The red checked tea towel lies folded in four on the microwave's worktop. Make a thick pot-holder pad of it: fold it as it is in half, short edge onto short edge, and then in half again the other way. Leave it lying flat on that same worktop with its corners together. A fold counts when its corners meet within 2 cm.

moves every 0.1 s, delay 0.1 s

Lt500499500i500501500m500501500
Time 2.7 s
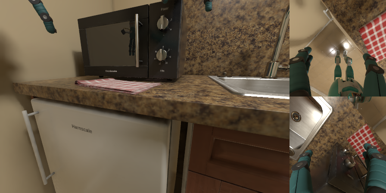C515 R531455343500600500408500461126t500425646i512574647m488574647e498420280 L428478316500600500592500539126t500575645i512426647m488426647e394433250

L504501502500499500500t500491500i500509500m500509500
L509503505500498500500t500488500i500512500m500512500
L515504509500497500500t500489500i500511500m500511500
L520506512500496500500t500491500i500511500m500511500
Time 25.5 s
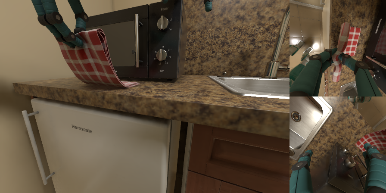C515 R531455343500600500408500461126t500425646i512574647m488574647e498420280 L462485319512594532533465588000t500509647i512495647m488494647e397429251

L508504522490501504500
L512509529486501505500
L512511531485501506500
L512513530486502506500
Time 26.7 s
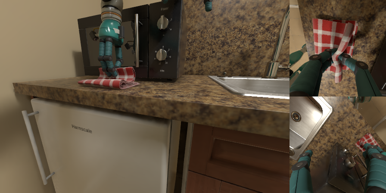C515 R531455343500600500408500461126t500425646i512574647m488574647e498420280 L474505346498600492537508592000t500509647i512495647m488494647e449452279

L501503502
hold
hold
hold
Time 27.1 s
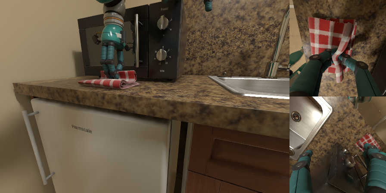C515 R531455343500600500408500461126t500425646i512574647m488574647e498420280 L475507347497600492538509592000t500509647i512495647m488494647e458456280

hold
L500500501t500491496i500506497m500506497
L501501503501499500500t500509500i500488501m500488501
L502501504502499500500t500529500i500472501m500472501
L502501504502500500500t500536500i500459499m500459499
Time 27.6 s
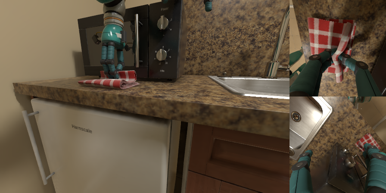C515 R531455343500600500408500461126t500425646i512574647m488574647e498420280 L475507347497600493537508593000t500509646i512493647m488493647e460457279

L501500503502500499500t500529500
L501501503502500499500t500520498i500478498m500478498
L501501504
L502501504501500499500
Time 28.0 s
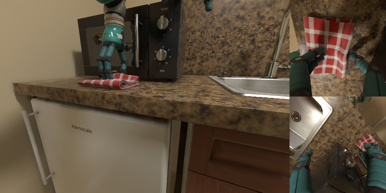C515 R531455343500600500408500461126t500425646i512574647m488574647e498420280 L476507349498600495537505593072t500544647i512455647m488455647e458456280

hold
hold
hold
hold
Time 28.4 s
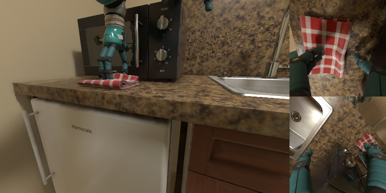C515 R531455343500600500408500461126t500425646i512574647m488574647e498420280 L476507350499600497537504593082t500550645i512452647m488451647e462458279

hold
L499492499501501500500e477486500
L497484496502501500500e462476501
L500482489502500499500
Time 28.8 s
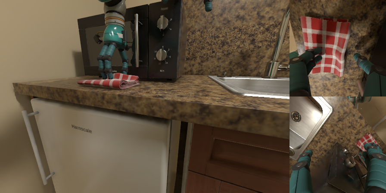C515 R531455343500600500408500461126t500425646i512574647m488574647e498420280 L476505350498600498538503593082t500550645i512452647m488451647e458456279

L510485482502501499500
L516491478502501499500
L518502477
L515513482
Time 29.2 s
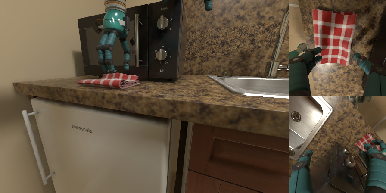C515 R531455343500600500408500461126t500425646i512574647m488574647e498419280 L480500342499600501538500592082t500550645i512452647m488451647e443445278

L511519489
L506521495
L502520498
L500516500
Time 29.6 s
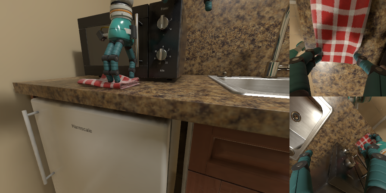C515 R531455343500600500408500461126t500425646i512574647m488574647e498420280 L484508338500600501538500592083t500550645i512451646m488450646e439446278

L499511501m500501500
L499509501
hold
L499498500m500502501
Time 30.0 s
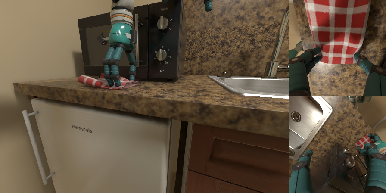C515 R531455343500600500408500461126t500425646i512574647m488574647e498420280 L484510338499600500538500592083t500550645i512450646m488450646e439447278

L498483501
L470479513
L431484529
L428501528m500499500
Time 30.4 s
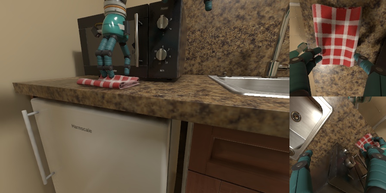C515 R531455343500600500408500461126t500425646i512574647m488574647e498420280 L475503342499600500538500592082t500550645i512451647m488452647e438445278

L457515516m500499500
L484520507
L496517502
L500512500
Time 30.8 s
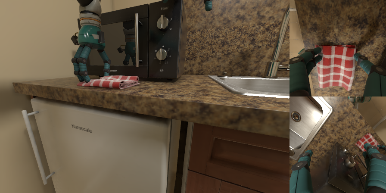C515 R531455343500600500408500461126t500425646i512574647m488574647e498419280 L459508348500600500538500592082t500550645i512451647m488451647e432450278

L500510500
L500510500
hold
L499499501i500499501
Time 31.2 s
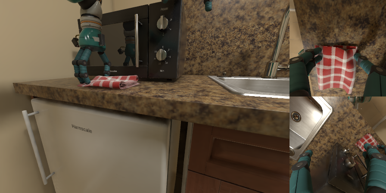C515 R531455343500600500408500461126t500425646i512574647m488574647e498420280 L459509348499600500538501592082t500551645i512452646m488451646e433451278

L500484501t500499500
L516479495
L537483485
L538500484
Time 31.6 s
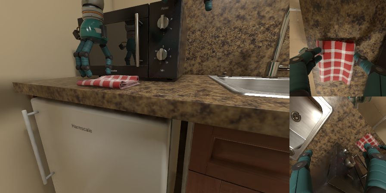C515 R531455343500600500408500461126t500425646i512574647m488574647e498419280 L463503346500600500538500592082t500550645i512451647m488451647e434448278

L523513491
L508520497
L502519499
L501513500
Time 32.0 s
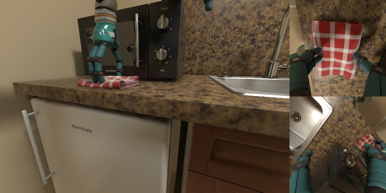C515 R531455343500600500408500461126t500425646i512574647m488574647e498419280 L472508343499600500538500592082t500550645i512451647m488451647e434448278

L501509500
hold
Lt500501500
L500505500
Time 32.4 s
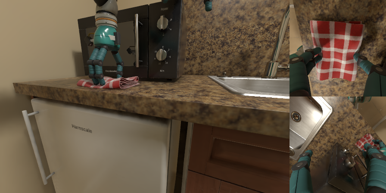C515 R531455343500600500408500461126t500425646i512574647m488574647e498420280 L472509343499600500538500592082t500550645i512451646m488451646e435449278

L500501500
L500500500i500501500
hold
Lt500500501
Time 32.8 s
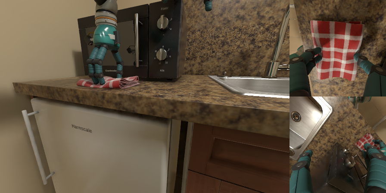C515 R531455343500600500408500461126t500425646i512574647m488574647e498420280 L472509343499600500538501592082t500550645i512451647m488451647e435449278

hold
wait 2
L501503500
L500503499500497500500
L499503497500493500500
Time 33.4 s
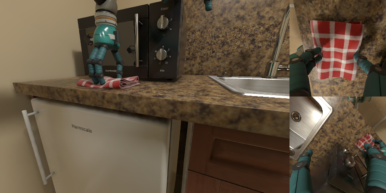C515 R531455343500600500408500461126t500425646i512574647m488574647e498419280 L472509343500600500538500592082t500550646i512451646m488451647e434449278

L498503496500488500500t500500499i500500501
L497503494500483500500i500500501
L497503493500480500500t500499499
L498503493500480500500
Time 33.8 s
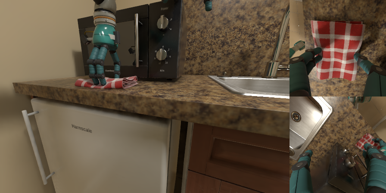C515 R531455343500600500408500461126t500425646i512574647m488574647e498420280 L471509341499600500523500597082t500551645i512452647m488451647e432448277

L498503493500480499500
L497503493500480499500
L497503493500480500500i500498500
L497503493500480500500
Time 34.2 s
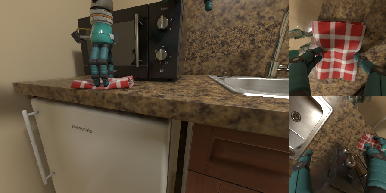C515 R531455343500600500408500461126t500425646i512574647m488574647e498420280 L470509339500600500497500600081t500550645i512452647m488451647e429446276

L497503493500480500500
L497503493500480500500
L497503493500480500500t500499501
L497503493500480500500i500498500m500500499
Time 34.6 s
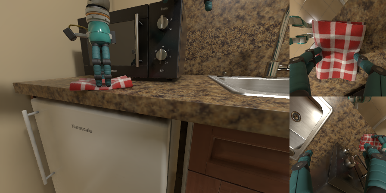C515 R531455343500600500408500461126t500425646i512574647m488574647e498420280 L469509336500600500465500594082t500550645i512451647m488451647e426444275

L497503494500480501500
L498503496500480501500
L499503498500480500500
L500503499499479500500
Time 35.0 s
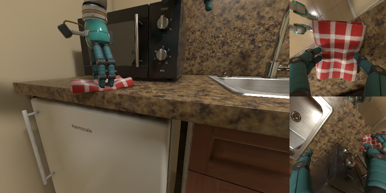C515 R531455343500600500408500461126t500425646i512574647m488574647e498420280 L468509333500600500440500580082t500550646i512451647m488451646e424442273

L500503500499479500500m500500501
L499504500500480500500t500501500
L499504500500480500500
L499503500500480500500m500501501
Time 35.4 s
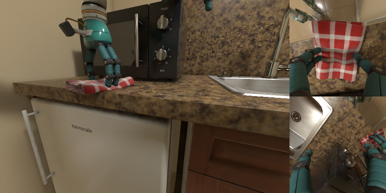C515 R531455343500600500408500461126t500425646i512574647m488574647e498420280 L468509333500600500421500561082t500549646i512450646m488450646e424441273

L500503501500483501500i500500501
L499504501499487501500
L499504500499491500500
L499504500500496500500
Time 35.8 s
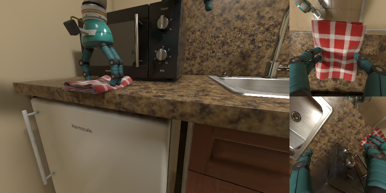C515 R531455343500600500408500461126t500425646i512574647m488574647e498420280 L468509333500600500408500539083t500550646i512450647m488450647e425440273

Lt500497500i500502500m500503500
Lt500493500i500505500m500505500
Lt500492500i500506500m500506500
Lt500494500i500505500
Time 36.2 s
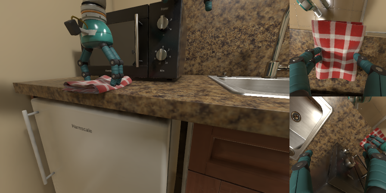C515 R531455343500600500408500461126t500425646i512574647m488574647e498420280 L468509333501600500406501534082t500549646i512450647m488451647e424440273

Lt500497500i500503500m500504500
Lt500499500m500502500
Lt500501500
Lt500499500i500503500m500503500
L500495500t500499500i500502500m500503500
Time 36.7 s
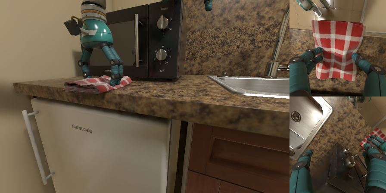C515 R531455343500600500408500461126t500425646i512574647m488574647e498420280 L468509333501600500406501534075t500545645i512453647m488453646e424440273

L499485499t500503500i500499500m500499500
L498479497502506501500t500507500i500496500m500495500
L497482494504516502500t500509500i500494500m500493500
L497488491506525503500
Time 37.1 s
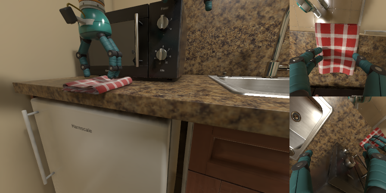C515 R531455343500600500408500461126t500425646i512574647m488574647e498419280 L467503332500600502408499540080t500548646i512452647m488452646e424437271

L496494490507530503500t500503500
L496496488508532503500
L495497487508533504500
L494498486508533504500
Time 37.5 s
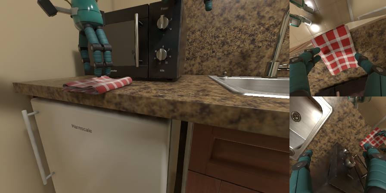C515 R531455343500600500408500461126t500425646i512574647m488574647e498419280 L466500327498599513435488576087t500553646i512448647m488448646e416433267

L494499485508533503500
L493499483508533503500
L492499482508533503500e475498481
L492500481508532503500
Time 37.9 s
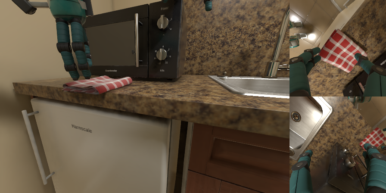C515 R531455343500600500408500461126t500425646i512574647m488574647e498419280 L463500321502597526480475595087t500553646i512448647m488448646e406432260

L491500480508532503500
L491500481507529503500
L492500483505525503500
L495500488503517502500
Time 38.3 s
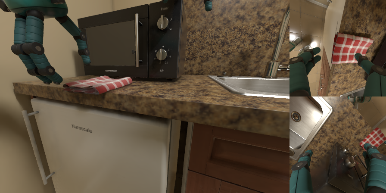C515 R531455343500600500408500461126t500425646i512574647m488574647e498420280 L459500313511593534525464590087t500553646i512448647m488448646e394433251

L498500495502508501500
hold
hold
hold
L502511505507499497500t500493500i500505500m500505500
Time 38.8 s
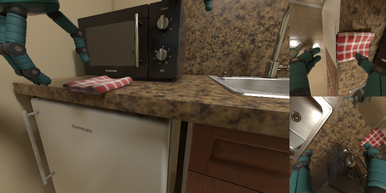C515 R531455343500600500408500461126t500425646i512574647m488574647e498420280 L459499311514593535536462586087t500553646i512448647m488448646e390434247

L504521509514498493500
L505526509517499492500t500494500i500505500m500505500e488520497
L506524509517500493500t500498500i500505500m500505500e489522499
L507521509515500494500i500505500m500505500e491524502
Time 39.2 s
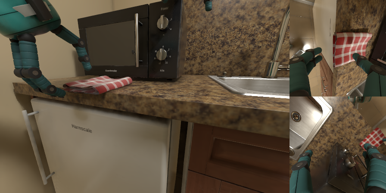C515 R531455343500600500408500461126t500425646i512574647m488574647e498420280 L460507314520584550531446579077t500547646i512452647m488452646e387439246

L506517510511500495500i500505500m500505500e495523505
L507511513506500497500t500498500i500505500m500505500
L507506516t500497500i500505500m500505500
L505500512t500497500i500505500m500505500
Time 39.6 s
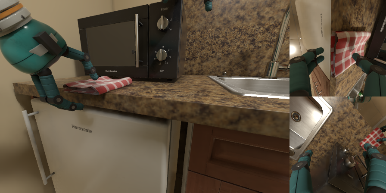C515 R531455343500600500408500461126t500425646i512574647m488574647e498420280 L463514319525574563527432569072t500546646i512458647m488457646e385449249

L501496505t500495500i500505500m500505500
L499493500t500495500i500505500m500505500
L499493499t500495500i500505500m500505500
L500492499t500495500i500505500m500505500
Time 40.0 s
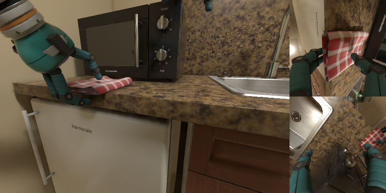C515 R531455343500600500408500461126t500425646i512574647m488574647e498420280 L464513322525573563526432569061t500541646i512463647m488463646e386448250

L500491498t500495500i500505500m500505500
L499491498t500495500i500505500m500505500
L499491498t500495500i500505500m500505500
L500492501t500495500i500505500m500505500
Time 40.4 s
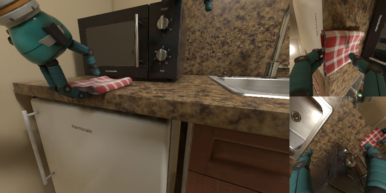C515 R531455343500600500408500461126t500425646i512574647m488574647e498420280 L464509322525574563527432569050t500536646i512468647m488468646e386446249

L501494503t500495500i500505500m500505500e503492500
L501498503t500495500i500505500m500505500e503494501
Lt500495500i500505500m500505500e502498501
L500502501t500495500i500505500m500505500
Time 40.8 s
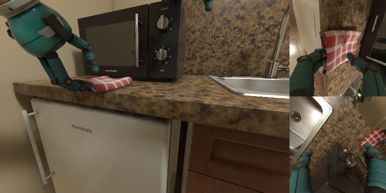C515 R531455343500600500408500461126t500425646i512574647m488574647e498420280 L464507322525573563527432568039t500530646i512474647m488474646e387444249

Lt500495500i500505500m500505500
L500502500t500495500i500505500m500505500
L499502498t500495500i500505500m500505500
L499502497t500495500i500505500m500505500
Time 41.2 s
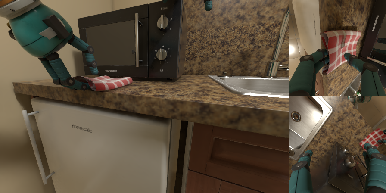C515 R531455343500600500408500461126t500425646i512574647m488574647e498419280 L464507323525573563527432569028t500524646i512479647m488479646e387444249

L499502498t500495500i500505500m500505500
L499502498t500495500i500505500m500505500
L499502498t500495500i500505500m500505500
L499502498t500495500i500505500m500505500
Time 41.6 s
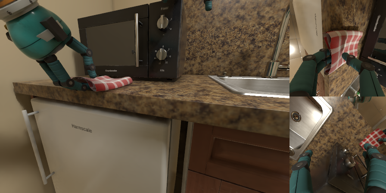C515 R531455343500600500408500461126t500425646i512574647m488574647e498419280 L464508321525573563527432569017t500519646i512485647m488485647e386444249

L500502498t500495500i500505500m500505500
Lt500495500i500505500m500505500
Lt500495500i500506500m500505500
Lt500494500i500506500m500505500
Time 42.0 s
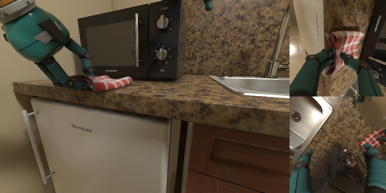C515 R531455343500600500408500461126t500425646i512574647m488574647e498419280 L463509321525573563526432569008t500514646i512489647m488489647e386445248

Lt500494499i500506499m500506499
Lt500497499i500507499m500507499
Li500508499m500507499
Li500503499m500507499
Lt500492497i500504498m500504498
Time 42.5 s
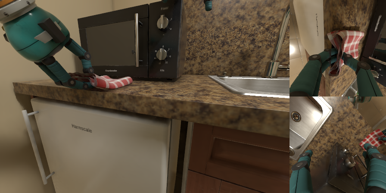C515 R531455343500600500408500461126t500425646i512574647m488574647e498419280 L464509321525573563527432569004t500514647i512493648m488493648e386445248

Lt500488496i500506497m500506497
Lt500485494i500509496m500508496
Lt500485494i500510496m500509496
L499497500499500501500
L499488500495500503500
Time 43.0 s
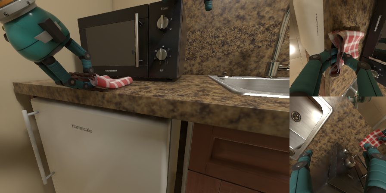C515 R531455343500600500408500461126t500425646i512574647m488574647e498419280 L463509321525574563527432569003t500514647i512494648m488494648e386445248

L499478500491500504500
L500471501488500505500
L501470504486500506500
L503472508484500507500
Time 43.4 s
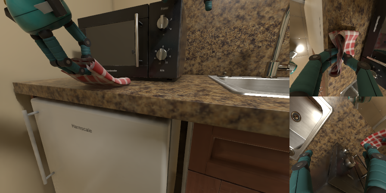C515 R531455343500600500408500461126t500425646i512574647m488574647e498419280 L463499321520583552531444577003t500514647i512494648m488494648e390437248

L505477511483501507500
L506481512483500506500
L505486513484500506500
L505489515484500507500
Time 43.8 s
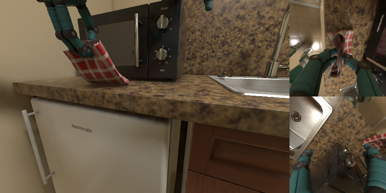C515 R531455343500600500408500461126t500425646i512574647m488574647e498420280 L465489325512595529535468588003t500513647i512493648m488494648e401430256

L506492515484500507500
L506494515485500506500
L505497513488500505500
L503499507494500503500
